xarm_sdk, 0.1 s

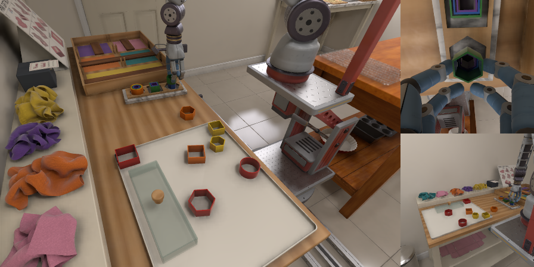R 583 -288 910, 0 0 -100, -11 -99 0, 34, tips 18 -24 147, 18 26 147, -18 11 143, -18 -13 143. Base. Camera 914 527 1359, -37 -65 -67, -88 47 4
arm.set_servo_cartesian([582.9, -287.5, 910.3, 179.9, -0.2, -6.6])
arm.set_gripper_position(228)
arm.move_thumb(18.4, -23.6, 146.7)
arm.move_index(18.4, 26.2, 146.8)
arm.move_middle(-18.4, 11.4, 143.2)
arm.move_ring(-18.4, -12.7, 143.3)
base.move(0.0, 0.0, 0.0)

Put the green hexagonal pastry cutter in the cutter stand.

arm.set_servo_cartesian([582.8, -287.5, 897.0, 179.9, -0.2, -6.6])
arm.set_gripper_position(129)
arm.move_thumb(18.4, -13.0, 143.7)
arm.move_index(18.4, 10.3, 142.6)
arm.move_middle(-18.4, 11.3, 143.2)
arm.move_ring(-18.4, -13.2, 143.3)
base.move(0.0, -0.1, 0.0)
